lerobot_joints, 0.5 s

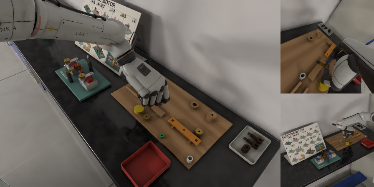R joints 3 31 91 -68 82 94, 646 -184 61, 0 -7 -100, -15 -99 7, 4, tips 25 47 155, 26 81 157, 9 64 89, -15 61 80, -31 59 72. Torso joints 530. Base. Camera 216 -368 606, 60 33 -73, 47 -88 -1
{"j1.pos": 3.0, "j2.pos": 31.5, "j3.pos": 91.2, "j4.pos": -67.9, "j5.pos": 81.6, "j6.pos": 93.7, "grip.pos": 3, "thumb_x.pos": 24.5, "thumb_y.pos": 47.4, "thumb_z.pos": 154.5, "index_x.pos": 25.8, "index_y.pos": 80.8, "index_z.pos": 156.6, "middle_x.pos": 9.4, "middle_y.pos": 64.1, "middle_z.pos": 88.6, "ring_x.pos": -14.7, "ring_y.pos": 60.6, "ring_z.pos": 79.8, "little_x.pos": -31.2, "little_y.pos": 59.1, "little_z.pos": 72.0, "t1.pos": 530.1, "forward.pos": 0.0, "left.pos": 0.0, "turn_left.pos": 0.0}

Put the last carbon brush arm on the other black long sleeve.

{"j1.pos": -1.7, "j2.pos": 18.8, "j3.pos": 104.5, "j4.pos": -67.0, "j5.pos": 59.6, "j6.pos": 84.6, "grip.pos": 0, "thumb_x.pos": 26.5, "thumb_y.pos": 62.3, "thumb_z.pos": 148.0, "index_x.pos": 28.5, "index_y.pos": 66.9, "index_z.pos": 149.2, "middle_x.pos": 9.4, "middle_y.pos": 64.2, "middle_z.pos": 88.5, "ring_x.pos": -14.9, "ring_y.pos": 61.0, "ring_z.pos": 79.6, "little_x.pos": -30.5, "little_y.pos": 59.1, "little_z.pos": 71.9, "t1.pos": 530.0, "forward.pos": 0.0, "left.pos": 0.0, "turn_left.pos": 0.0}
